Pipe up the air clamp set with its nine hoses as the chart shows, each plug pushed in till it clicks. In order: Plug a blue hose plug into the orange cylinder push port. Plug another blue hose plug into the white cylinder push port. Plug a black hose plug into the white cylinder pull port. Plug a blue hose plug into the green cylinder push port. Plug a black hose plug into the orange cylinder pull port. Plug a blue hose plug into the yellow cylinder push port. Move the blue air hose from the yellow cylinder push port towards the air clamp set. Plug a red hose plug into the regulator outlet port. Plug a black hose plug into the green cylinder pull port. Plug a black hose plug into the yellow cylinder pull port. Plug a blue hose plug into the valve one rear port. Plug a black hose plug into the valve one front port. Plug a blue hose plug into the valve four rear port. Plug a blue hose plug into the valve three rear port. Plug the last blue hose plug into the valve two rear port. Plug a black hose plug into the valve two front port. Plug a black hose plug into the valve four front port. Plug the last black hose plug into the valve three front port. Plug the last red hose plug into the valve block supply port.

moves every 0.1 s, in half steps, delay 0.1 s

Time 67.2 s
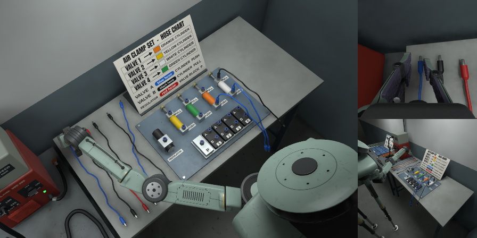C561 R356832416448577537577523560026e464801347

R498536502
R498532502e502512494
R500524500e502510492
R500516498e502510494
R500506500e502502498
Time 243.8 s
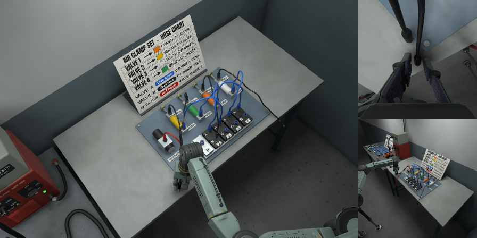C561 R484839362479596483598520491025e536783291

hold
hold
hold
hold
hold
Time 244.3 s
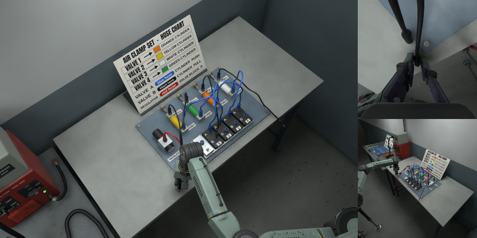C561 R484839362479596483598520491014e536783291

hold
hold
hold
hold
R500474500
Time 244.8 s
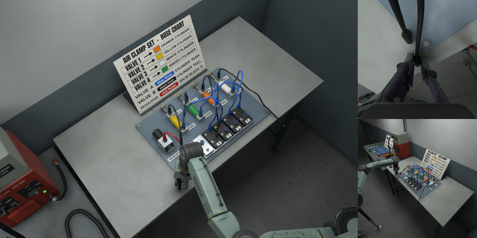C561 R484839362479596483598520491014e536783291

R500444500
R502414502504498500500
R506400504510496502500e512456494
R512392508518494506500e516450484
R518390516524492506500e518456478
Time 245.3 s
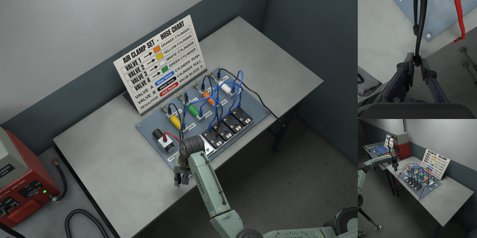C561 R484823362478597486598521493014e538776291

R526398526528492506500e516466480
R534400536530490506500e514468484
R543410543530490506500e512474488
R551414553532490504500e510478494
R559428559532492504500e508484496
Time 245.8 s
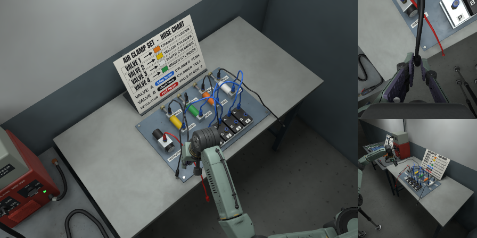C561 R494793371473596511596526509013e542766285

R567438565532492504500e506488496
R575452565532490502500e504494494
R583468569534492500500e500504494
R587488569534492500500e498512492
R589504569536492498500e494518492
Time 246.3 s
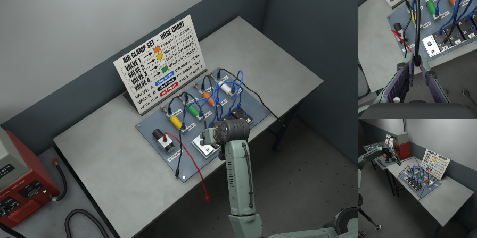C561 R511780386469589534594524523013e543764284

R585520567536494498500e490526496
R577534565534494498500e488532498
R569556567534494496500e484542502
R553570563534494496500e482550504
R539586562534496496500e478568504
